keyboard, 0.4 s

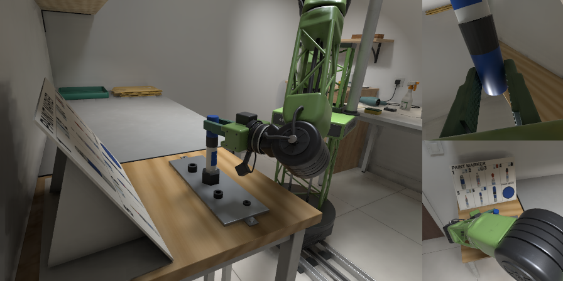R 3 170 603, -70 0 71, -71 0 -70, 29. Base. Camera 1139, 1 34 94, 100 -3 0

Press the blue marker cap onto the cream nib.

> f3 x9
